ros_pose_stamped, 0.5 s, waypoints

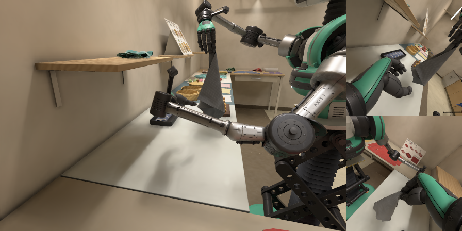R 448 -31 402, -19 3 -98, -22 97 7, 0, tips 13 41 124, 20 50 125, 4 49 125, -12 47 122, -28 49 109. L 494 169 210, -53 -79 -31, -83 56 0, 47, tips 15 -16 125, 21 -78 125, 4 -78 125, -13 -78 121, -27 -80 109. Base. Camera 288 868 406, 34 -88 -33, -93 -36 0
right_pose: {position: {x: 0.4476, y: -0.0312, z: 0.4022}, orientation: {x: 0.114, y: -0.989, z: -0.026, w: 0.091}}
right_gripper: {position: 0.0000}
right_thumb: {thumb_x: 0.0134, thumb_y: 0.0413, thumb_z: 0.1245}
right_index: {index_x: 0.0204, index_y: 0.0497, index_z: 0.1254}
right_middle: {middle_x: 0.0040, middle_y: 0.0486, middle_z: 0.1253}
right_ring: {ring_x: -0.0123, ring_y: 0.0474, ring_z: 0.1218}
right_little: {little_x: -0.0279, little_y: 0.0490, little_z: 0.1089}
left_pose: {position: {x: 0.4938, y: 0.1687, z: 0.2104}, orientation: {x: 0.379, y: -0.715, z: 0.277, w: 0.518}}
left_gripper: {position: 0.0470}
left_thumb: {thumb_x: 0.0151, thumb_y: -0.0158, thumb_z: 0.1245}
left_index: {index_x: 0.0211, index_y: -0.0778, index_z: 0.1252}
left_middle: {middle_x: 0.0043, middle_y: -0.0779, middle_z: 0.1255}
left_ring: {ring_x: -0.0127, ring_y: -0.0781, ring_z: 0.1213}
left_little: {little_x: -0.0273, little_y: -0.0803, little_z: 0.1092}
base: {forward: 0.0000, left: 0.0000, turn_left: 0.000}

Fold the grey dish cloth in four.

right_pose: {position: {x: 0.4472, y: -0.0344, z: 0.4019}, orientation: {x: 0.243, y: -0.966, z: -0.011, w: 0.092}}
right_gripper: {position: 0.0006}
right_thumb: {thumb_x: 0.0172, thumb_y: 0.0619, thumb_z: 0.1156}
right_index: {index_x: 0.0194, index_y: 0.0366, index_z: 0.1197}
right_middle: {middle_x: 0.0047, middle_y: 0.0419, middle_z: 0.1220}
right_ring: {ring_x: -0.0123, ring_y: 0.0473, ring_z: 0.1218}
left_pose: {position: {x: 0.4937, y: 0.1688, z: 0.2104}, orientation: {x: 0.379, y: -0.715, z: 0.277, w: 0.518}}
left_gripper: {position: 0.0469}
left_thumb: {thumb_x: 0.0146, thumb_y: -0.0154, thumb_z: 0.1242}
left_middle: {middle_x: 0.0044, middle_y: -0.0783, middle_z: 0.1255}
left_little: {little_x: -0.0271, little_y: -0.0799, little_z: 0.1089}
